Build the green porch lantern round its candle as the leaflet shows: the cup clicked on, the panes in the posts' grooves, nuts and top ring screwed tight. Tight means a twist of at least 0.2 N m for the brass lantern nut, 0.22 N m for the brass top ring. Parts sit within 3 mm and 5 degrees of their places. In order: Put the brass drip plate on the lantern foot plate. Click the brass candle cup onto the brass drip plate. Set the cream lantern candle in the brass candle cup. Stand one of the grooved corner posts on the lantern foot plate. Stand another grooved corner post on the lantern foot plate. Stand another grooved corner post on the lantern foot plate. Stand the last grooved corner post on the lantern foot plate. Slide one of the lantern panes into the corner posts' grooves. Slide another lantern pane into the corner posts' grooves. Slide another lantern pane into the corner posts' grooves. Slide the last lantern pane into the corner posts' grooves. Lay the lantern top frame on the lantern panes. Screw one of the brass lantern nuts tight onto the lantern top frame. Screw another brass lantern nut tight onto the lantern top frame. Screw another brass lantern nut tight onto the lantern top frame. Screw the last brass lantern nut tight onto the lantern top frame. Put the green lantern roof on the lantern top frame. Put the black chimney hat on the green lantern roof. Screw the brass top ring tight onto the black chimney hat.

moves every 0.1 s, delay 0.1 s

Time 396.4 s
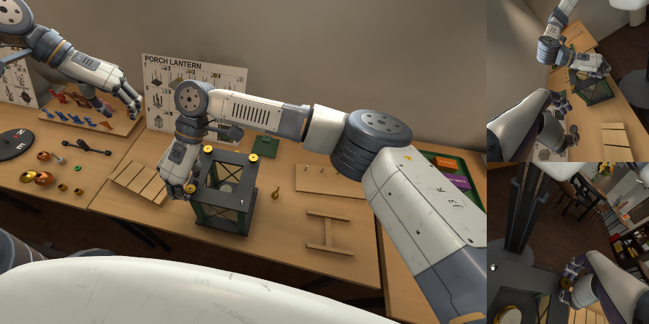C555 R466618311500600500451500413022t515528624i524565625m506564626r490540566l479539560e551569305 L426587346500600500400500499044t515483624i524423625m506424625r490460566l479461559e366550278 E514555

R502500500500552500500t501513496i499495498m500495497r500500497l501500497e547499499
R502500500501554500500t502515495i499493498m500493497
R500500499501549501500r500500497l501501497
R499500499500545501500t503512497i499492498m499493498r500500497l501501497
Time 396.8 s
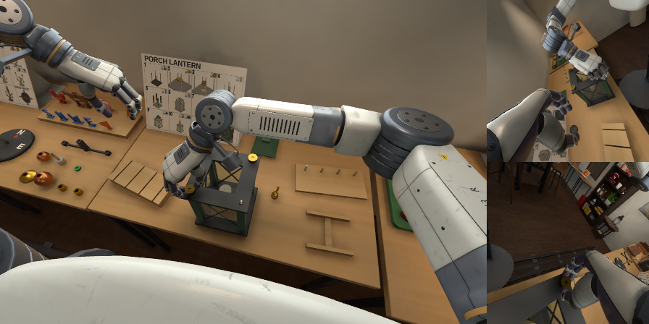C555 R466618312501600501404501471017t514532623i523565625m507563624r490540563l479539557e568567305 L426587346500600500400500499044t515483624i524423625m506424625r490460566l479461559e365550278 E514555

R500499499500543501500t503512497e517494498
R500500499500543500500r500500497l500500498e508521494
R499500499500544500500t504514496m500494498r500501497l500500498e500532493
R499500500501547500500
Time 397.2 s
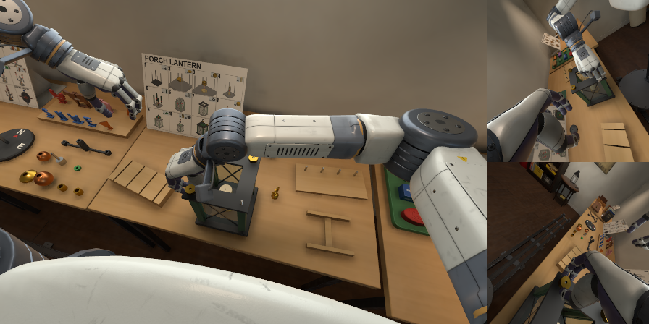C555 R466618311501600499403501524017t514531623i523564625m506562624r490540560l479540554e572568304 L426587346500600500400500499044t515483624i524423625m506424625r490460566l479461559e365550278 E514555

R499500500501551500500t504513496r500501498l500501498
R499500500501554500500
R498500500501556500500t503512497
R498500500501557500500t501506498i500497499m500498499
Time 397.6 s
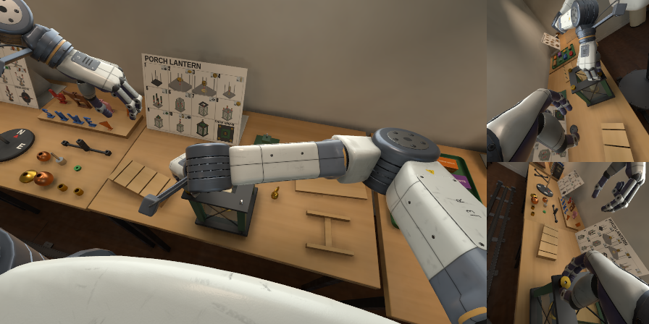C555 R466618312500600499444501583017t515531624i523564625m506561624r490541557l479541552e565577303 L426587346500600500400500499044t515483624i524423625m506424625r490460566l479461559e365550278 E514555

R498500500501556499500t500501500i500501500m500501500r500500501l500499501
R499500500501529499500t500498500i500503500m500503500
R499500500501486499500t501497500i500505500m500505500e511493503
R500500501501455499500m500503500
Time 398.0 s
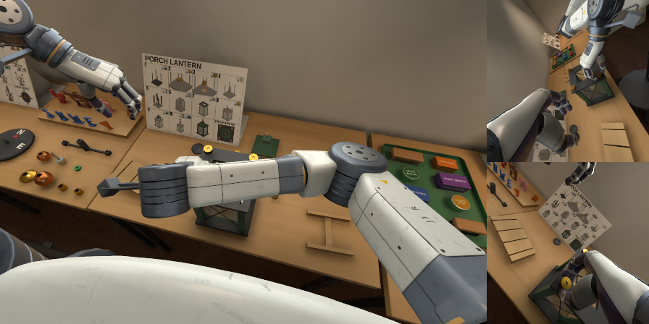C555 R466618311500600500494500600021t513528624i523566624m506564624r490541558l478540553e549584301 L426587346500600500400500499044t515483624i524423625m506424625r490460566l479461559e366550279 E514555

R502500501500445500500i500501500
R502499500500443500500i500499500e546483502
R500499500500443500500t500499500i500499500m500502500r500500501l500500501
R499499500500446500500i500501501m500503501r500499504l501499502e527472504
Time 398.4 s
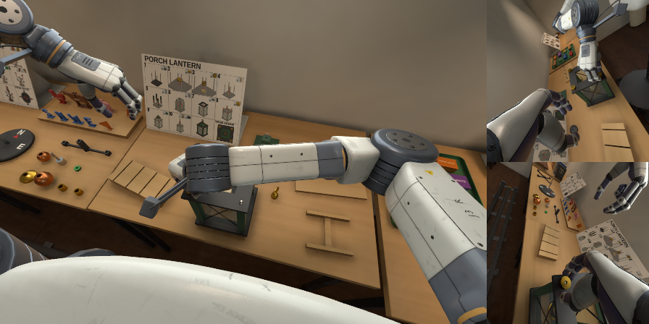C555 R466618311501600500426501568025t514527624i523568624m506566624r490541558l478540553e565578303 L426587346500600500400500499044t515483624i524423625m506424625r490460566l479461559e365551278 E514555

R499500501499452501500t501498501l501498503
R500499502499455501500r500500504
R500499501499456501500i500501500m500501500r499501503l500500502
R500499501500456501500t500499500r499501503l500500502
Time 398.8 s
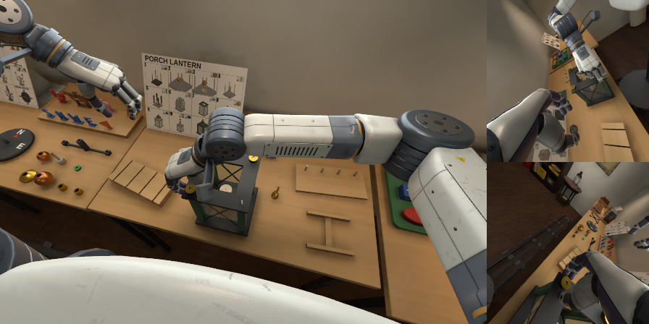C555 R466618311502600500400501506029t515525624i523569625m506569625r491540563l479538556e572568304 L426587346500600500400500499044t515483624i524423625m506424625r490460566l479461559e365550278 E514555

R499500500500454501500r500500502
R499501500499450500500r500500502l500500502e468504503
R499500500499455500500
R499499500500474501500r500500501
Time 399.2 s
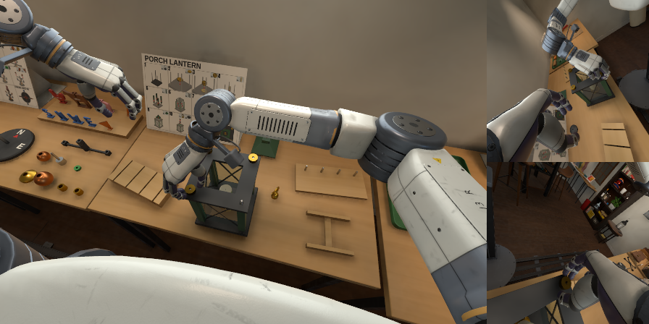C555 R466618312501600500418501443031t515524624i523570625m506570625r490541565l479538558e563570305 L426587346500600500400500499044t515483624i524423625m506424625r490460566l479461559e365551278 E514555

R500500500500491501500l500501501
hold
R501500500
hold
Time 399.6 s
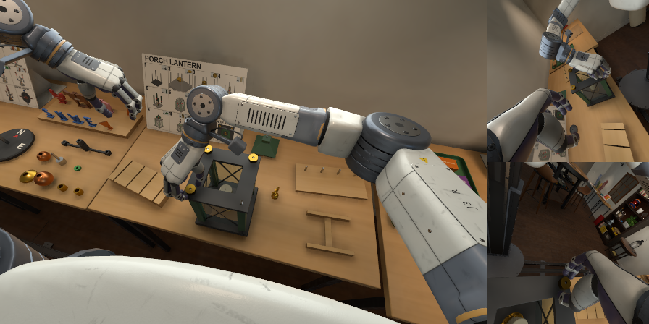C555 R466618312499600500427500431031t515524624i523570625m506570625r490541566l478539560e558571305 L426587346500600500400500499044t515483624i524423625m506424625r490460566l479461559e365550278 E514555

hold
R500500500500478499500t500505500i500495500m500495500
R500500500500463499500e462494501
R499500500500489500500t500505500i500495500
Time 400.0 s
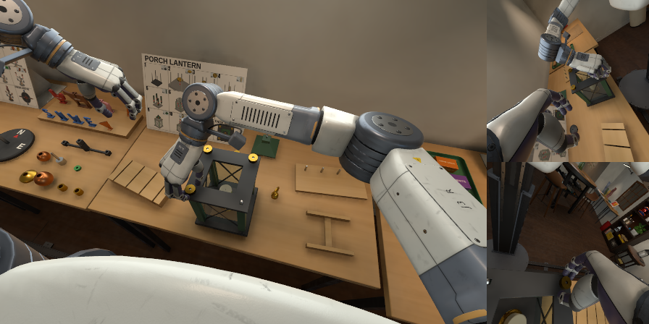C555 R466618312500600500442500419026t515526624i524567625m506567625r490541566l478539560e555570305 L426587346500600500400500499044t515483624i524423625m506424625r490460566l479461559e365550278 E514555

R499500500500529500500i500499500m500499500
R502500500500551500500t501508498i500497499m500497499r500500498l501500499e548499499
R503499499500554501500t501514496i499494498m500494498r500500497l501500497
R501499499500549501500t502516495i499493498m500493497
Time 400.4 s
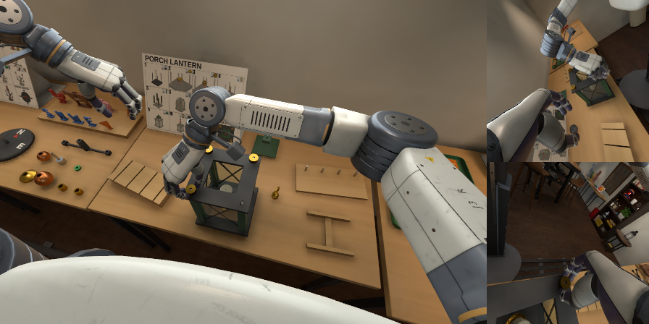C555 R466618312501600500416501447019t514530624i524565625m506564625r490541565l479539559e560570305 L426587346500600500400500499044t515483624i524423625m506424625r490460566l479461559e365550278 E514555

R499499499500545501500t503513496i499492498r500500497l501500497
R499499499500543500500i499491498r500500497l501500497e517494498
R499499498500544500500i499492498m500494498e508520494
R499499499500545501500t503512497i499493498r500500497l500500498e499541490
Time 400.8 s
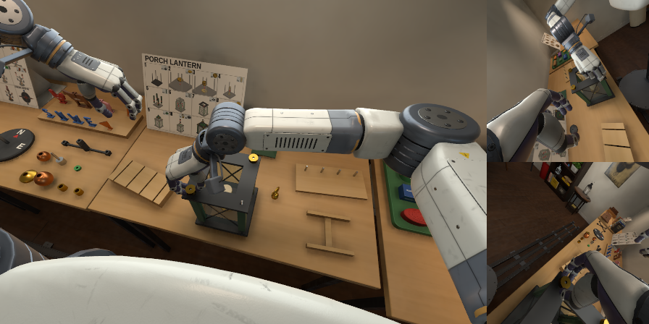C555 R467618312501600500400501508017t514531624i524564625m506563624r490540561l479539555e572566305 L426587346500600500400500499044t515483624i524423625m506424625r490460566l479461559e365550278 E514555

R499500499501549501500t503511497i499494498m500495498l500500498e489539491
R499500499501554500500t503510498m500496499r500501497
R498499499501556499500t503509498i499495499l500501498
R498500500501557499500t503508498m500497499e456507502
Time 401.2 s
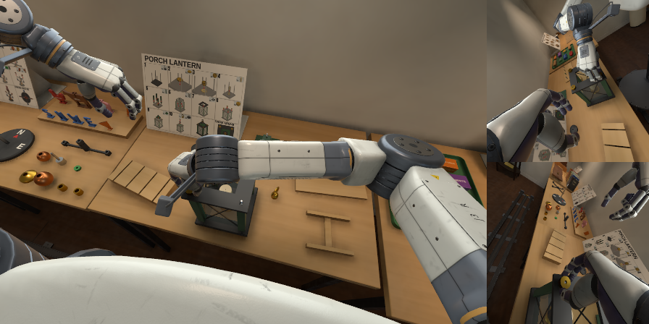C555 R466618312500600500430500571018t514530624i524564625m506563625r490541558l479539553e568580302 L426587346500600500400500499044t515483624i524423625m506424625r490460566l479461559e365550278 E514555

R498500500501557500500t501504499i500498499m500499499l500501500
R498499500501556500500t500501500i500501500m500501500r500499501l500499501e447507496
R499499500501527499500t500499500i500504500m500503500l500499501e473498500
R499500501501487499500t501497500i500505500m500505500
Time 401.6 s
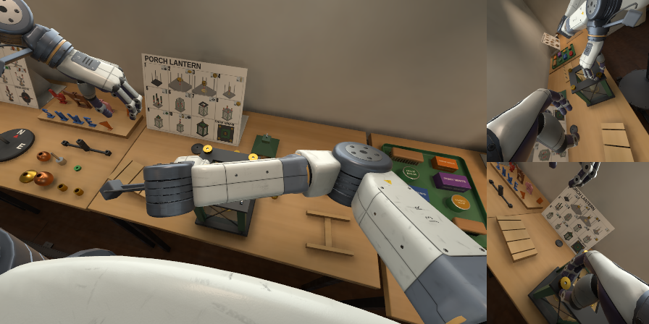C555 R466618311499600500498500600020t512528624i524564625m506564625r490541558l479540553e550584301 L426587346500600500400500499044t515483624i524423625m506424625r490460566l479461559e365550278 E514555

R501501501500460499500
R502500501499452499500e543484505
R501499500500450500500
R500499500500450500500t501499500i500501500m500501500r500500502l501500502
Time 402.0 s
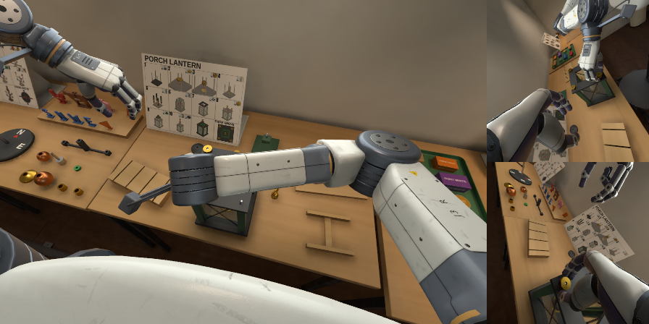C555 R466618312501600500448501585027t514526624i524568625m506568625r491540559l478539553e559579303 L426587346500600500400500499044t515483624i524423625m506424625r490460566l479461559e365551278 E514555

R499500500500450500500l500501504
R500500500499452501500t501498500r500501504l500500504
R501499501499453501500m500501500r500500504l500500503
R501499501499454501500r500500504l501499503
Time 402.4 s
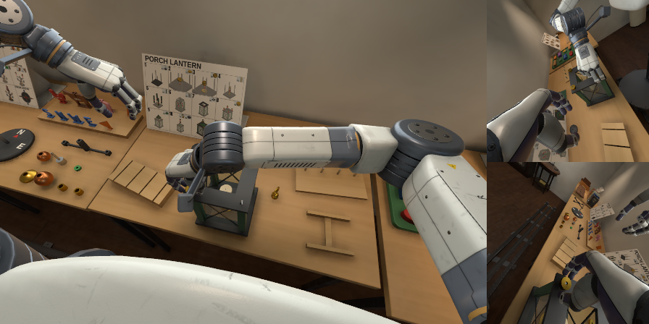C555 R466618311501600500403501524030t515524624i524569625m506569625r491540563l478539557e572571303 L426587346500600500400500499044t515483624i524423625m506424625r490460566l479461559e365550278 E514555

R499499501500454501500t500505500i500496500m500496500r499500503
R498500500500454501500l500500502
R499500500499467501500
R499500500499500501500t501500500i500501500m500501500r500500501
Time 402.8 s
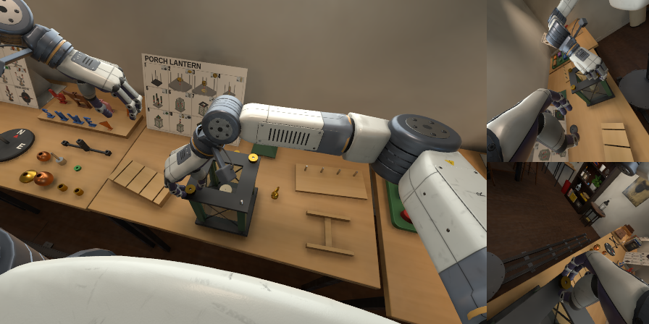C555 R466618312500600500406500466022t515528624i524566625m506565625r490540565l479539560e567571304 L426587346500600500400500499044t515483624i524423625m506424625r490460566l479461559e365550278 E514555

R500500500500530500500t501505499i499499500m500499500r500500499l500500499
R501500499500543500500t501512497i499495499m500496499r500500497l501500497e516504496
R500499498500545500500t502517495i499492498m500493498e507529490
R499500499500547500500t502514496i499494498e497537489
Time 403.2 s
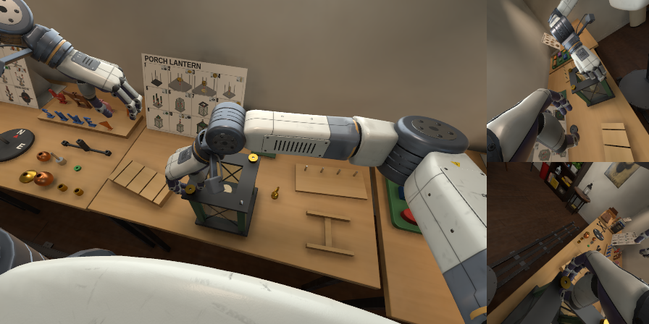C555 R466618312501600500400501508019t514530624i524565625m506565624r490540564l479539558e571571304 L426587346500600500400500499044t515483624i524423625m506424625r490460566l479461559e365550278 E514555

R498500500501551500500t503506498i499498499m500498499r500500501l500500501
R498499500501548500500t502495500i500505500m500505500r500500502
R499499500501530501500t502491501i500508501m500508501l500500502
Rt502491501i500508501m500508501r500500502
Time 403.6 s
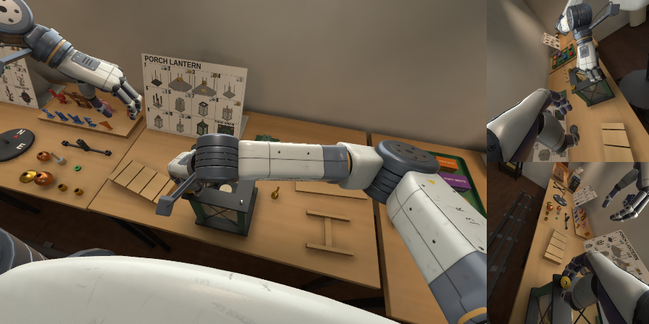C555 R466618312500600500427500569026t515527624i523569625m506568624r490540565l479539559e567583300 L426587346500600500400500499044t515483624i524423625m506424625r490460566l479461559e365550279 E514555

Ri500504501
R500500500t500498500i500501500
hold
hold
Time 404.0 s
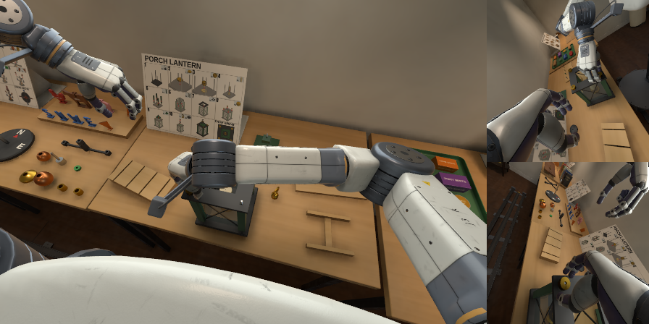C555 R466618312500600500428500570036t515521624i523573625m506573625r490540566l479539559e566583300 L426587346500600500400500499044t515483624i524423625m506424625r490460566l479461559e365550278 E514555

hold
hold
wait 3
R501500499
Rt500506500i500494500m500494500
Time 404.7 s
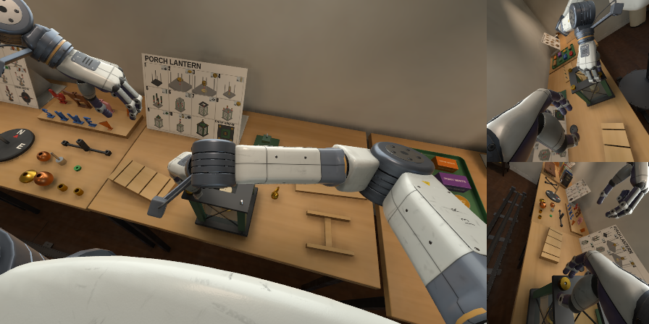C555 R466618312500600500428500569036t515521624i523573625m506573625r490540566l479539559e566583300 L426587346500600500400500499044t515483624i524423625m506424625r490460566l479461559e365550278 E514555

R501500500t500512500i500488500m500488500
Rm500488500
Rt500508498i500496499m500497499r500500499
Rt501517494i499493497m499494496r500500497l500501498
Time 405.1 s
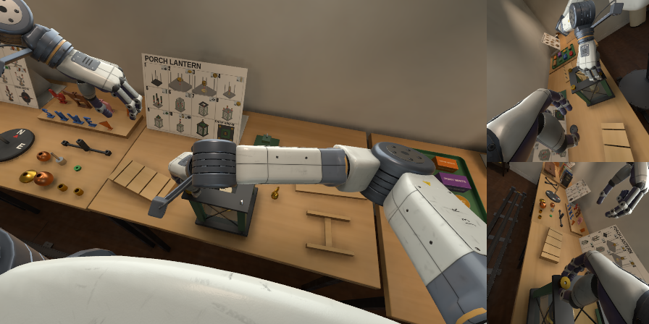C555 R466618311500600500428500569019t515529625i524564626m507563626r490540566l479539559e567583300 L426587346500600500400500499044t515483624i524423625m506424625r490460566l479461559e365550278 E514555

Rt503529488i498487495m499489494l501500497
R500500500500501500500t503529488i498486495m499488494r500500497l501501497
R499499501500508500500t503528488r500500497l501501498
R499499501500515500500t503530487i497483494m500486494l501500498
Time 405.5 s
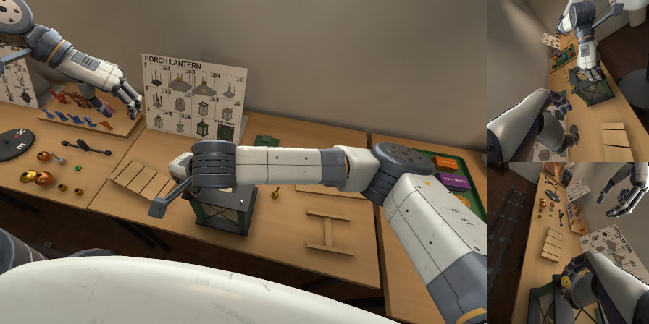C555 R466618311500600500429500571016t516532623i524564625m505563624r490540562l479540556e567584300 L426587346500600500400500499044t515483624i524423625m506424625r490460566l479461559e365550278 E514555

R499499500500519500500m500487495r500500497l500500498
R498499500500519500500l500500498
R498499500500519499500
R498499501500520500500t505528488i497486495m500488495r500501497l500501498
